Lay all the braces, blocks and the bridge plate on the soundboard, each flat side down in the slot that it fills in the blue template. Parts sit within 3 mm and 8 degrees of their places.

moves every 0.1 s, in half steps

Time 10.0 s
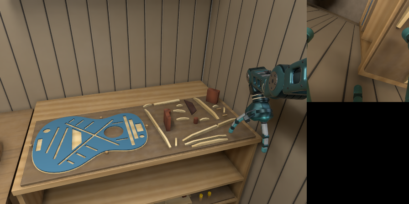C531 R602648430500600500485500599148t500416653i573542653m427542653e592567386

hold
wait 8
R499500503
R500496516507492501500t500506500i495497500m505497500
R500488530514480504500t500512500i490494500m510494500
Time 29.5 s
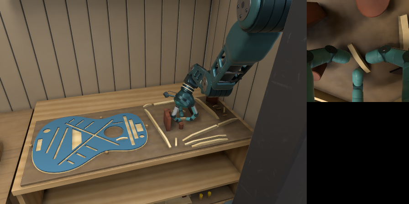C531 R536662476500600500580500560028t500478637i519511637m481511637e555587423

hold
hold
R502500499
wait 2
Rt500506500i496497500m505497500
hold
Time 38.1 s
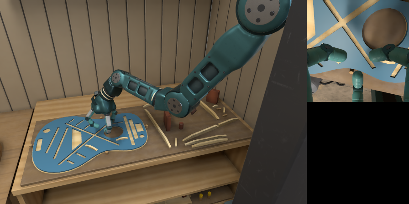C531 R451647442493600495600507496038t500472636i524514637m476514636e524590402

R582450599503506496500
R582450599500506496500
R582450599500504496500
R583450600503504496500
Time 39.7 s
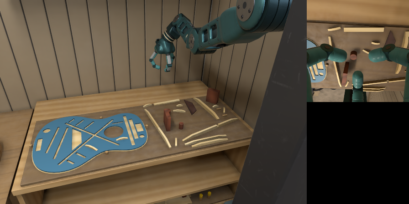C531 R514614516500600499598500481038t500472636i524514637m476514636e544557448

hold
hold
R500500500
R500504500
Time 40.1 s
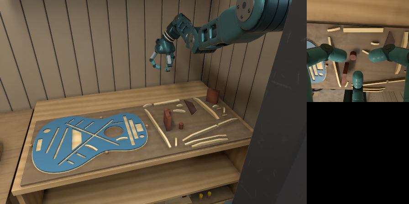C531 R514614516500600500598500481038t500472636i524514637m476514636e544557448

R500512500e499514498
R500524500e499530498
R500538500e500542500
R500548500e500544500
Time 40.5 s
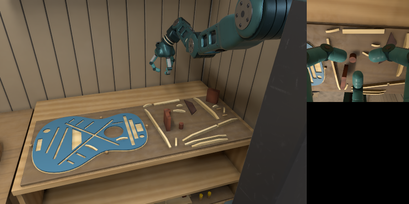C531 R514619516500600500598500481038t500472636i524514637m476514636e544562448

R500556500e500542500
R500550500e500542500
R500542500e500542500
R500542500e500544500
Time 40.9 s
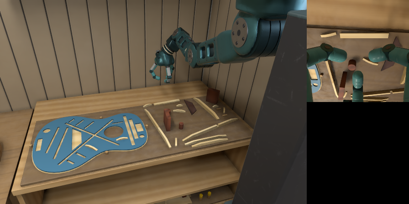C531 R514630516500600500598500481038t500472636i524514637m476514636e544572448

R500542500e500544500
R500544500e500544500
R500544500e500544500
R500542500e499544498
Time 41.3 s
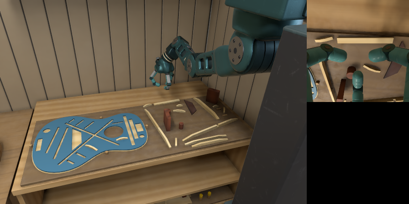C531 R514640516500600500598500481038t500472636i524514637m476514636e544581448

R500540500e499544498
R500542500e500544500
R500538500e500544500
R500526500e500540500
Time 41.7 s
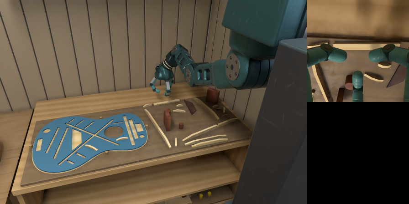C531 R514649516500600500598500481038t500472636i524514637m476514636e544591448

R500512500
hold
hold
hold
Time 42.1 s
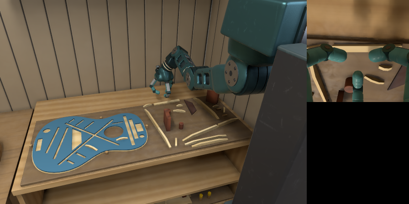C531 R514650516500600500598500481038t500472636i524514637m476514636e544594448

hold
R500510500
R500520500
R498532501
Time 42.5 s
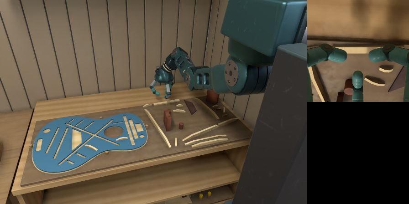C531 R514652516500600500598500481038t500472636i524514637m476514636e544594448

R498538501
R498538501
R500536500
R500528500
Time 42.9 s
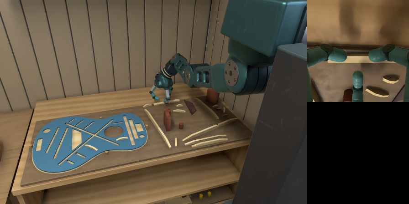C531 R514661516500600500598500481038t500472636i524514637m476514636e544591449

R500518500
R500508500
hold
hold
Rt500504500i497499500m502499500
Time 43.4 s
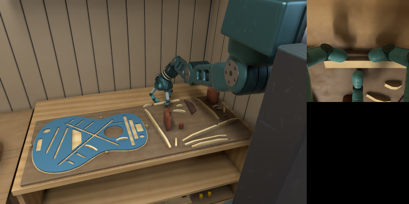C531 R514663516500600500598500481038t500472636i524514637m476514636e544589450

Rt500506500i496497500m504498500
hold
Rt500504500i496497500m504498500
Ri496497500m504498500
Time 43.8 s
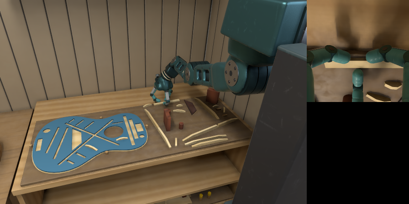C531 R514663516500600500598500481028t500478636i520511637m480511636e544589450

Rt500503500i496497500m504498500
Rt500503500i495497500m504498500
Rt500504500i495497500m504498500
Rt500504500i500500499m499500500
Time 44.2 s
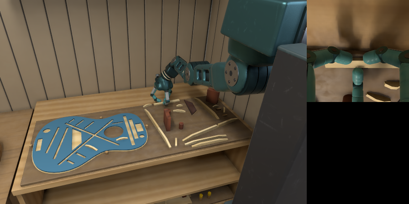C531 R514663516500600500598500481021t500481637i516509637m483510637e544589450

Rt500504500
Rt500505500
Rt500500499i497498499m504498499
Rt500501497i494496497m507496496
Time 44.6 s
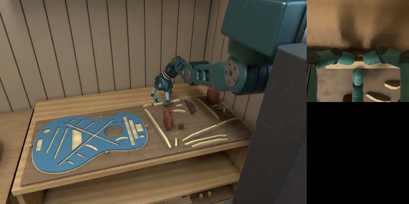C531 R514663516500600500598500481019t500485637i516509636m482510637e544589450

Rt500502497i493496497m508496496
Rt500502498i495497497m506497497
R500498500
R500494500i495498497m507496496
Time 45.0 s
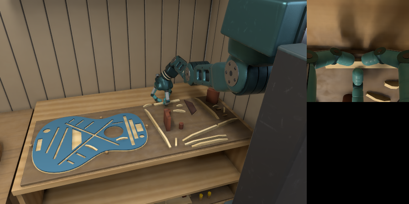C531 R514662516500600500598500481017t500485635i513508636m482510637e544590450

R500486500i496498498m506496497
R500480500i498499499m506497497
R500476500
R500474500
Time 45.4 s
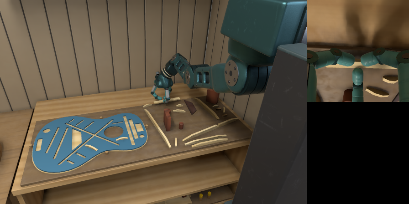C531 R514659516500600500598500481017t500485635i512507635m482510638e544592448

R500484500
R500494500
hold
hold
R496490497505490497500
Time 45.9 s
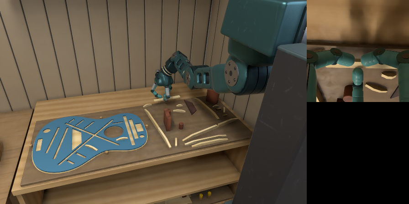C531 R514656516500600500598500481017t500485635i512507635m482510638e544593448

R490482494512478493500
R480480488524456485500
R472482483531436478500
R467482482537424475500i498499499
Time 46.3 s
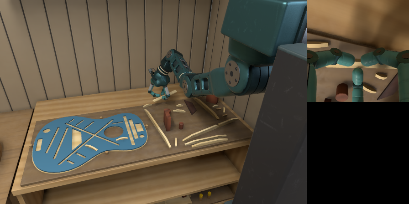C531 R510652514507598517599490512017t500485635i512507635m482510638e540600443

R469484481539418471500i497498499m506496496
R470488480538414470500i497498498
R470488480537414468500m507496495
R470488480534416467500t500501499
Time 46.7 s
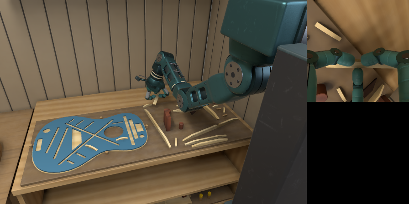C531 R504649511506586551569460561016t500485635i512507635m482510638e535610433

R472490479533418465500
R474494478532418464500
R475494475530418463500
R474494473527418462500
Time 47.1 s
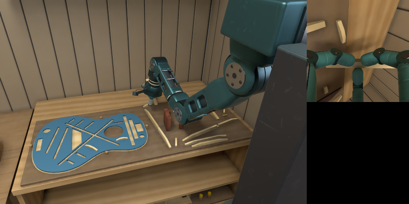C531 R497647506489572569510432573016t500486635i512507635m482511638e533618425

R475496471525418459500
R473498467521418456500
R473498464517418456500
R474498462514420456500
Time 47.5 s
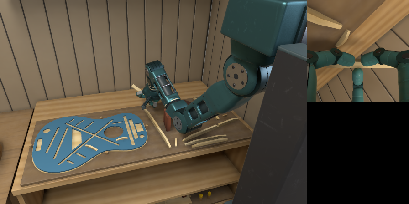C531 R491646499468567566448429547016t500486634i512507635m482511638e532622418

R474500457509420454500
R475500455506418453500
R476504452503418455500
R477506451501416456500
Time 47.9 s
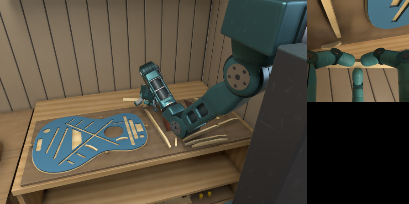C531 R486646489457578546412452499016t500486634i512507635m482511638e529623414

R481508449499416457500
R483512448498416460500
R482514446498412463500
R482516446498410464500i497498498
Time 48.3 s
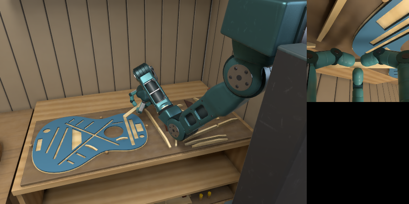C531 R482649479461590521417476449016t500486634i512507635m482511638e527624412

R482518446499410466500
R484522447499416473500
R488524449499426478500
R491526464499450487500
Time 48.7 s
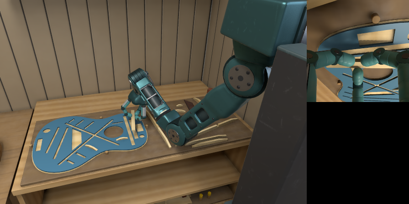C531 R478654465479598498467491406016t500486634i512507635m482511638e526626407

R496526480499474494500
R500518491499490498500i498499499m507496496
R499506498t500500501m506497496
hold
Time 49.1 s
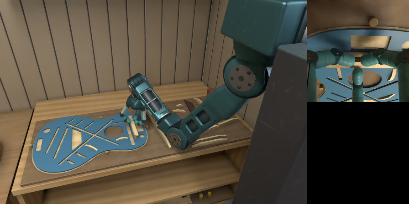C531 R478657462482598495479492403016t500486634i512507635m482511638e527627405

R500500500500500500500
hold
R501502502
hold
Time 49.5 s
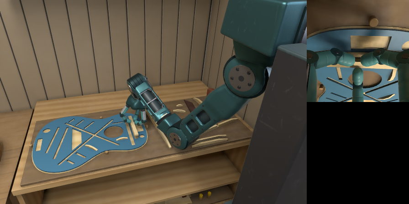C531 R478658462482598495479492403016t500486635i512507635m482511638e527627405

R501504502
R501506502
R500510500
R500510500
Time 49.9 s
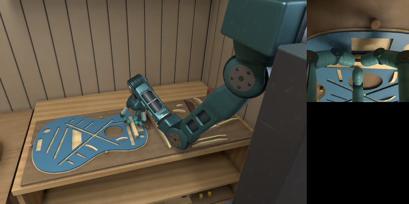C531 R478659463482598495479492403016t500486635i512507635m482511638e527627405

R500510500
R500510500
R500510500
R500508500
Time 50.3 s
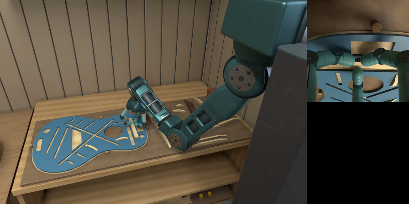C531 R478661463482598495479492403016t500486635i512507635m482511638e528628404

hold
hold
hold
Rt500499500i499500500m505497497
Rt500495501i504502501m501499498
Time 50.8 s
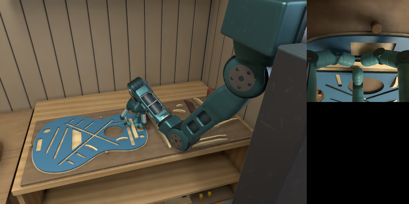C531 R478662463482598495479492403017t500485635i512507635m482510638e528628404

Rt500490502i508505501m497501499
Rt500490501i509505501m496502499
Rt500493501i507504501
R500502500t500495501
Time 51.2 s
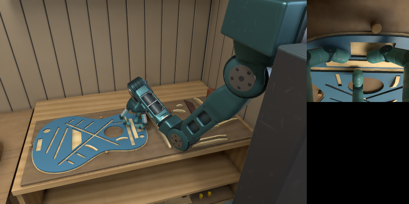C531 R478662463482598496479492403032t500476636i521512636m479512636e528628404

hold
hold
R502494503
R505480509500502500500t500498501
R509468529501506497500t500499500
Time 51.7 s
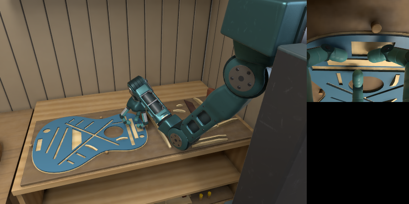C531 R478661463482598496479492403035t500473637i522513637m478513636e527627405

R518464557501512493500t500501500
R526466588501516490500t500502500
R533468612502520487500
R536472619503522485500
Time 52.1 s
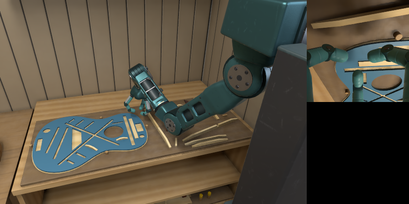C531 R484653481489599498467494406034t500474637i522513637m478513636e523618417

R537476617501522486500
R531484602502520487500
R523492583502518492500
R515500560503512494500
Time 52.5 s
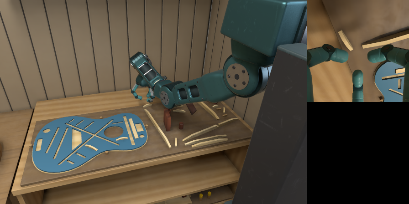C531 R491649501497600499454498411034t500475637i522513637m478513636e520601433

R509508536502506495500
R503510517501504497500
hold
hold
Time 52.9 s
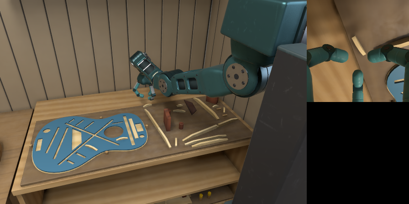C531 R493650509500600499449499414034t500475637i522513637m478513636e518594438

R500500500
hold
Ri499499500m501500500
R500502500t500504498i495497497m505497497
R497506499t500502500i498499500m502499500
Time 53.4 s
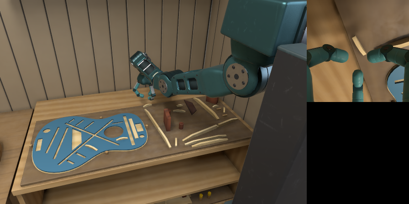C531 R493651509500600500449500414031t500475636i521512636m479512636e518594437

R497508499t500503498i496498498m504498498
R498510501t500506497i492495496m508495496
R500516500t500501500i499499500m501500500
R502522499t500503500i496498499m504498499
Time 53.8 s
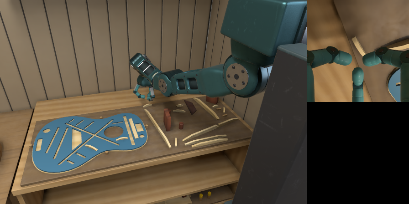C531 R492653509500600500449500414019t500481634i515508633m486508633e518594438

R500528500t500497502i505503503m495503503
R500532500
R498532501i504502502
R498528501
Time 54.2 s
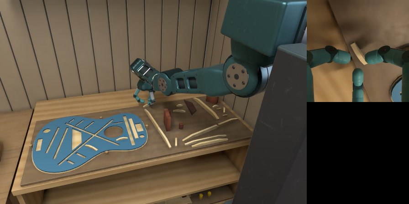C531 R492660509500600499449499414027t500478636i519511636m481511636e518592438

R500520500
R500512500
hold
hold
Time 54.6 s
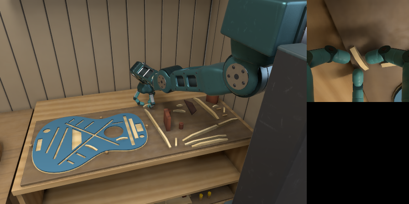C531 R492663509500600499449500414028t500478636i519511636m481511636e517590439

hold
Rt500505500i496498500m504498500
hold
Rt500505500i496498500
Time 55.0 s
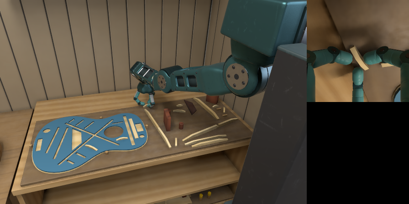C531 R492663509500600500449500414020t500482636i516509636m484509636e517590439

Rt500504500i496498500m504498500
Ri496498500m504498500
Rt500503500i496498500m504498500
Rt500504500i496498500m504498500
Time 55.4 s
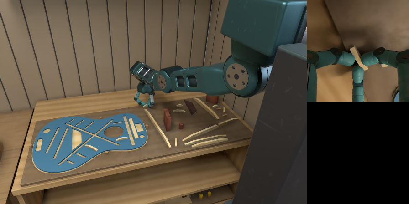C531 R492663509500600500449500414013t500486636i513507637m487507636e517590439

Rt500502500i501500500m499500500
Rt500500499i497498498m502499498
Rt500502497i494497495m505497496
R500498500t500503497i492495494m507496495
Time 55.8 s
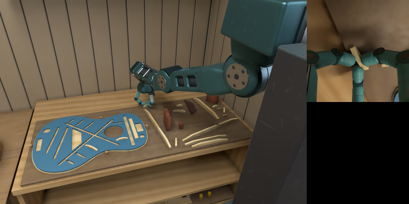C531 R492663509500600500449500414011t500487635i512507636m488507636e517590439

R500490500i493496495m506497496
R500478500
R502466499
R502468499
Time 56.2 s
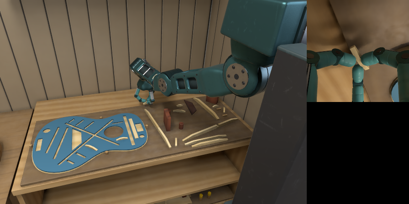C531 R492657509500600500449500414010t500487635i513507636m489506635e518593438

Rm504498497
R500496500500500500500
Rm505498497
Rm505498497
R492496490500502500500t500502499m505498498
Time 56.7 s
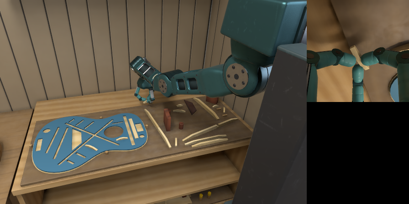C531 R492656509500600500449500414010t500487635i513507636m489506635e518594437

R477486476501504502500m505498498
R457482451503508501500m505498497
R434484422503514501500i492495494m505499497
R417492400501516502500m505499497
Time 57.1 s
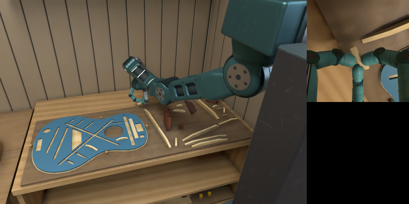C531 R483653498499600502444501417010t500487635i513507636m489506636e514600430

R408500391501518502500m505499497
R409506393503518501500m505499497
R415514401503518501500m505499497
R434520422501514502500m505499497
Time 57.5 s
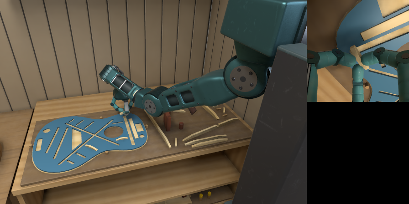C531 R464654476498600505433502426010t500487635i513507636m489506636e504602418

R459528452498508501500m505499497
R482526476498504501500m505499497
Rm505499497
Rm505499497
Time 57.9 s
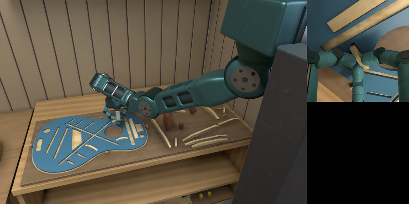C531 R458659469498600504430502428010t500487635i513507636m489506636e500601415

Rm505499497
R500500500m505499497
Rm505499497
R500502500504500503500m505500497
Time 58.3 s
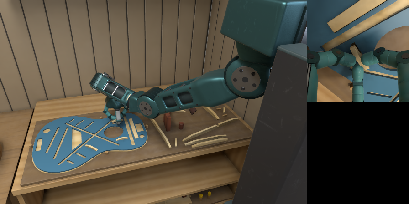C531 R458659469497600505430501428010t500487635i513507636m489506636e501601415

R501504502505500502500m505500497
R500506500503500501500m505500497
R498504501503500501500t500501500m505500497
R500506500i492495493m505500497
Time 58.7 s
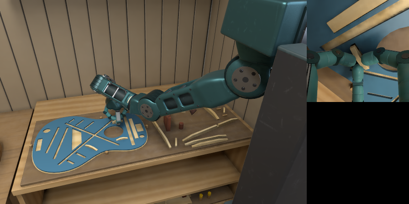C531 R458660469496600507430503428010t500487635i513507636m489506636e501603414

R502508499i492495493m505500497
R503508501i492495493m505500497
R501506502i492495493m505500497
R500502500i492495493m505500497
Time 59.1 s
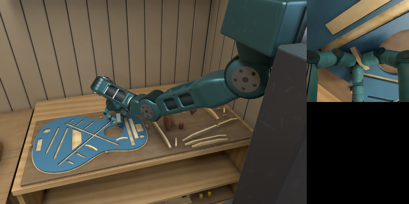C531 R458662469496600507430503428010t500487635i513507636m489506636e501603414

Ri492494493m505500497
Rm505500497
Rm505500497
Ri496497497m502500499
Rt500500501i499500500m501500500
Rt500499500i501500500m499501500
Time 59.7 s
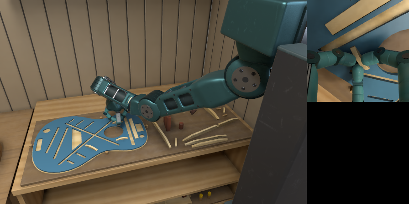C531 R458662469496600507430503428010t500487636i513508636m489506636e501604414

Rt500498500i502501500m498501500
Rt500497500i502501500m497501500
Rt500496500i503502500m497502500
Rt500492500i507504500m492504500
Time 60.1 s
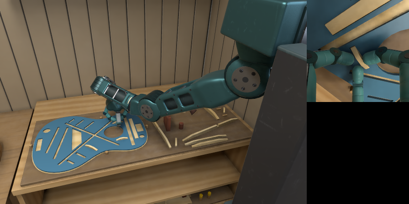C531 R458662469496600507430503428017t500483636i516509636m486508636e501604414

Rt500493500i505503500
Rm495503501
Rt500498500
hold
hold
